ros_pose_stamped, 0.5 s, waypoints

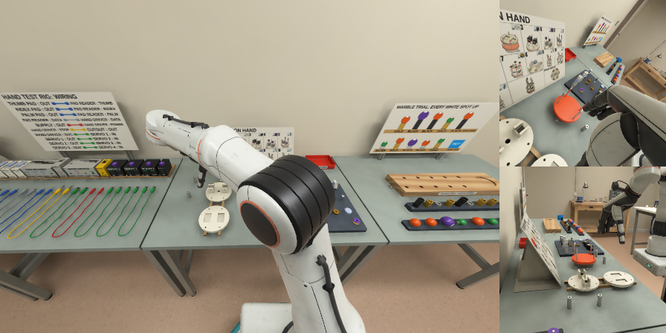R 523 278 199, 2 -1 -100, 23 -97 2, 136, tips 21 -16 175, 30 149 177, 6 149 178, -18 150 173, -40 147 146. Base. Camera 27 159 667, 78 1 -62, 1 -100 0
pose: {position: {x: 0.5234, y: 0.2777, z: 0.1989}, orientation: {x: 0.993, y: 0.118, z: 0.009, w: 0.007}}
gripper: {position: 0.1363}
thumb: {thumb_x: 0.0213, thumb_y: -0.0155, thumb_z: 0.1753}
index: {index_x: 0.0299, index_y: 0.1485, index_z: 0.1770}
middle: {middle_x: 0.0057, middle_y: 0.1492, middle_z: 0.1779}
ring: {ring_x: -0.0178, ring_y: 0.1498, ring_z: 0.1727}
little: {little_x: -0.0399, little_y: 0.1471, little_z: 0.1458}
base: {forward: 0.0000, left: 0.0000, turn_left: 0.000}

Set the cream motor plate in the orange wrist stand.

pose: {position: {x: 0.4810, y: 0.3279, z: 0.0974}, orientation: {x: 1.000, y: 0.020, z: -0.001, w: -0.001}}
thumb: {thumb_x: 0.0212, thumb_y: -0.0154, thumb_z: 0.1753}
index: {index_x: 0.0299, index_y: 0.1484, index_z: 0.1770}
middle: {middle_x: 0.0056, middle_y: 0.1491, middle_z: 0.1780}
ring: {ring_x: -0.0178, ring_y: 0.1497, ring_z: 0.1727}
little: {little_x: -0.0399, little_y: 0.1470, little_z: 0.1459}
base: {forward: 0.0001, left: 0.0000, turn_left: 0.000}
